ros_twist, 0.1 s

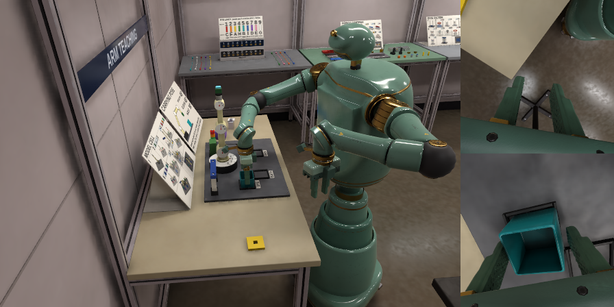R 474 -66 904, -2 2 -100, -20 -98 -1, 70. L 333 305 1049, -1 0 -100, -98 -21 1, 33. Base. Camera 813 1120 1727, -19 -85 -50, -97 25 -5

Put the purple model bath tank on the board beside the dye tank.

right_twist: {linear: {x: -0.002, y: -0.009, z: 0.135}, angular: {x: 0.00, y: 0.00, z: 0.00}}
right_gripper: {position: 0.070}
left_twist: {linear: {x: 0.000, y: 0.000, z: 0.000}, angular: {x: 0.00, y: 0.00, z: 0.00}}
left_gripper: {position: 0.033}
cmd_vel: {linear: {x: 0.000, y: 0.000}, angular: {z: 0.00}}
